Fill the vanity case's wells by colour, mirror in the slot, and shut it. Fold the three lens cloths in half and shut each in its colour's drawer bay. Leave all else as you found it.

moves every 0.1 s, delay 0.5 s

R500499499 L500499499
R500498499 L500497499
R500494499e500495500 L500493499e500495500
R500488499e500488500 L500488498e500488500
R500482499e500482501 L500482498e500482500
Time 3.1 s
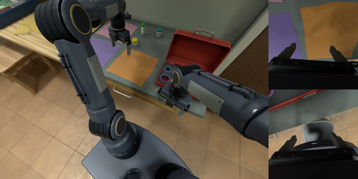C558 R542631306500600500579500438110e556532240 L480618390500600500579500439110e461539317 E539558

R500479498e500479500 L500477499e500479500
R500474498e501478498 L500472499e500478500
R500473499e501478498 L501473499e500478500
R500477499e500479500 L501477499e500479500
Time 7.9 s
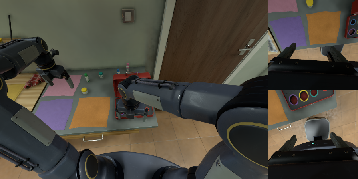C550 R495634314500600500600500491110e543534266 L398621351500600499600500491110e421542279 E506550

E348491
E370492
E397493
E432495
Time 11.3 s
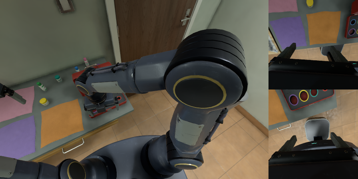C555 R466632307500600500596500527110e527533280 L362619307500600499596500527110e409540248 E485555

B503468541
B504464547
B505460552
B506456557
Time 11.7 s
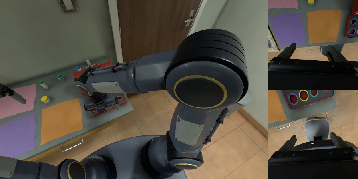C555 R466632307500600500596500527110e527532279 L362619307500600499596500527110e409540248 E485555

B506452561
B507447568
B507445571
B508442576
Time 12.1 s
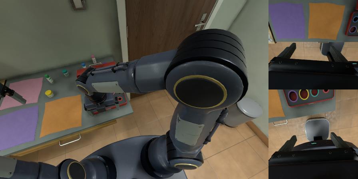C555 R466632307500600500596500527110e529533281 L362619307500600499596500527110e411540248 E485555

B509440578
B510437582
B510434586
B510433588
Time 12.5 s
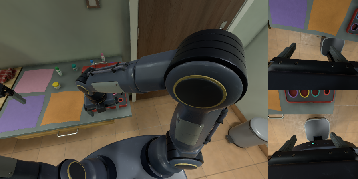C555 R466632307500600500596500527110e527533280 L362619307500600499596500527110e409540249 E485555

B510432589
B511432589
B511430591
B511430591
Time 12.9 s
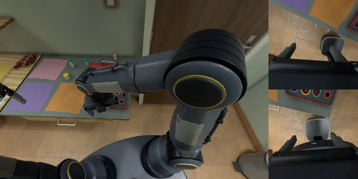C555 R466632307500600500596500527110e529533282 L362619307500600499596500527110e412540247 E485555

B511430591
B511431590
B510431590
B510433587
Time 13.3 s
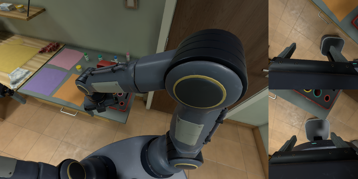C555 R466632307500600500596500527110e527533280 L362619307500600500596500527110e409540249 E485555

B510435584
B510437582
B509440578
B508442577
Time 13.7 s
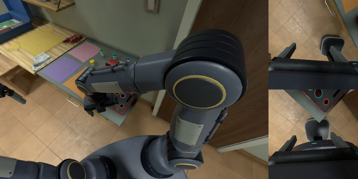C555 R466632307500600500596500527110e529533282 L361619307500600500596500527110e412540247 E485555

B507445573
B507448568
B507451562
B506455557
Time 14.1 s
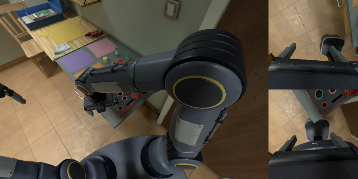C555 R466632307500600500596500527110e527533280 L361619307500600500596500527110e408540249 E485555

B505458554
B504463549
B503468542
B503472537
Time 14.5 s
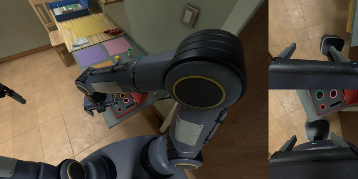C555 R466632307500600500596500527110e527533280 L361619307500600500596500527110e409540249 E485555

B503477530
B502481524
B501486517
B500491511
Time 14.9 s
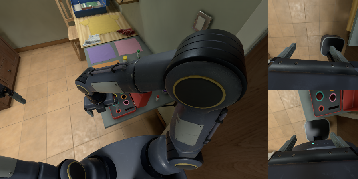C555 R466632307500600500596500527110e526533279 L361619307500600499596500527110e408540248 E485555

hold
hold
hold
hold
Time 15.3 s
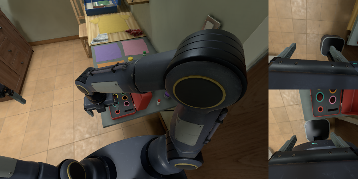C555 R466632307500600500596500527110e527533280 L361619307500600499596500527110e409540248 E485555

hold
R511499502500500500460
R521498504501500500500
R532498508502500501500
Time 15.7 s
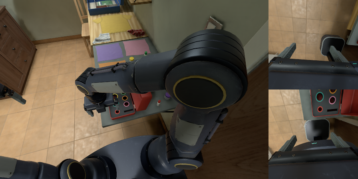C555 R466632307500600500596500527110e527533279 L361619307500600499596500527110e409540248 E485555

R539498510
R544499511502500501500
R544500511
R544500511502500500500
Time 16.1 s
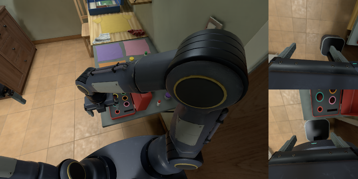C555 R468632308500600500596500527110e530532280 L362619307500600499596500527110e409540248 E485555

R544499511502500500500
R545499511502500500500
R544499511502500500500
R543499511502500500500
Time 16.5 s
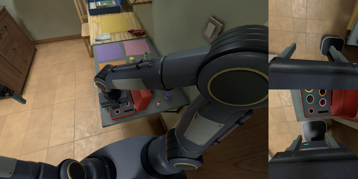C555 R481632311499600502596501527070e541531279 L362619307500600499596500527110e409540248 E485555

R544499511502500500500
R546499511502500500500
R546499512502500500500
R545499513502500500500
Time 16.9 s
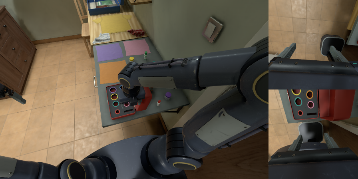C555 R499632316498600505596501527070e557531278 L361619307500600499596500527110e409540248 E485555

R544500514502500500500
R542502516502500500500
R540505518502500500500e512506493
R540507521503500500500
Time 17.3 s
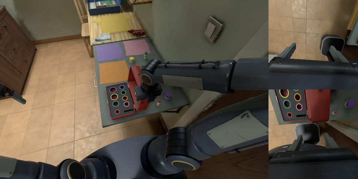C555 R517632321497600507596501527070e572534275 L361619307500600499596500527110e409540248 E485555

R537507522
R535507521502500500500
R529507518
R521506513
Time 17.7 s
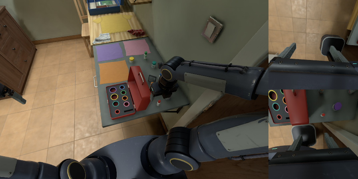C555 R534632328496599509596501528070e582538269 L361619307500600499596500527110e409540249 E485555

R515504508
R509502504502500500500
hold
R501499499
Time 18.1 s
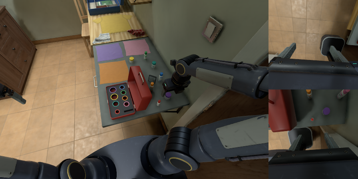C555 R551635338495599512596501528070e580538269 L361619307500600499596500527110e408540248 E485555

hold
R500500500499500500488
R501506505
R503512511498500499500
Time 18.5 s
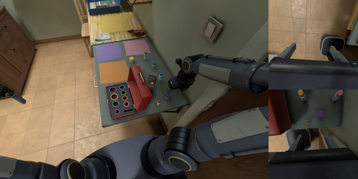C555 R556637341495599513596501528070e579537270 L361619307500600499596500527110e409540248 E485555

R506518518496501498500
R508523523496501498500
R509526526496500498500
R508527525496500499500
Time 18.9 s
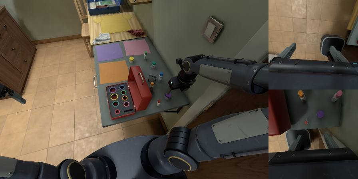C555 R556637341495599513596501528070e576536272 L361619307500600499596500527110e409540249 E485555

R507527524495500499500
R507528523496500499500
R506529519497500499500
R504531514498500499500
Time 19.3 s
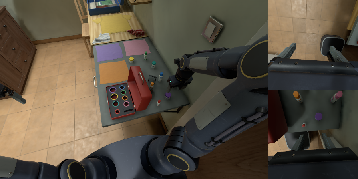C555 R559646349498600508596500527058e554534291 L361619307500600499596500527110e409540248 E485555

R502531507
R502529502
R501522500
R501515500
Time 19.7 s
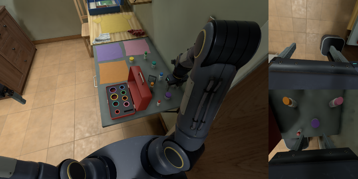C555 R561657360500600501596500528058e547542310 L361619307500600499596500527110e409540248 E485555

R500507500
R500502499
R500500499
hold
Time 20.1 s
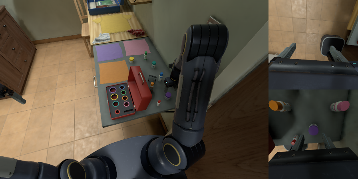C555 R562670362501600499596500528058e546549320 L361619307500600499596500527110e409540248 E485555

hold
hold
R501499499
hold
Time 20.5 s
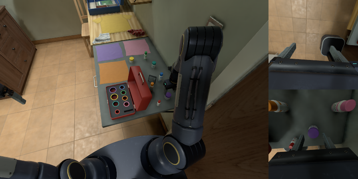C555 R562673363501600499596500528058e547550321 L361619307500600499596500527110e409540248 E485555

R501499499
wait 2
R500502500
R500506500
R500511500500500501500
R501513499
R501514499
R501515499e499510511
R501512499e498508509
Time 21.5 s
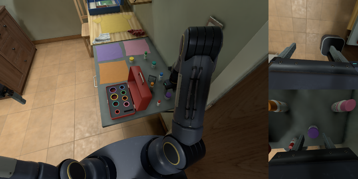C555 R562674363501600500596499528058e547551322 L361619307500600499596500527110e409540248 E485555

R501507499
R500503499
hold
hold
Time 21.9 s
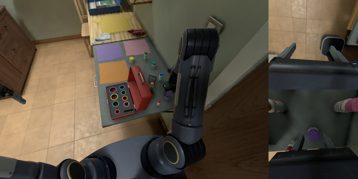C555 R562680363500600499596500528058e547554326 L361619307500600499596500527110e409540248 E485555

R500499499500500500460
R500499499500500500460
R501499499500500500460
R501499499500500500460
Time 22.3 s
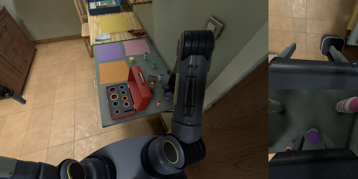C555 R562682363500600499596500528058e547556327 L361619307500600499596500527110e409540248 E485555

R501499499500500500490
R500499499501500500490
R500500499501500500490
hold
hold
